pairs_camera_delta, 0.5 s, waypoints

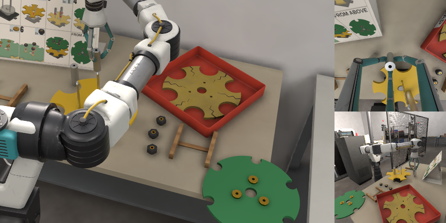R -254 -199 1651, -7 72 69, 71 52 -47, 21, tips 0 -17 198, 14 9 198, -15 9 199. Base. Camera 1140, 7 -73 -68

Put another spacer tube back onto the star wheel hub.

position x=+26 y=-2 z=-166 rotation rx=-0.6 ry=+0.4 rz=+0.2 grip=-14 thumb thumb_x=+0 thumb_y=+13 thumb_z=-4 index index_x=-16 index_y=-12 index_z=-6 middle middle_x=+17 middle_y=-10 middle_z=-7 | base forward=+0 left=+0 turn_left=+0.0
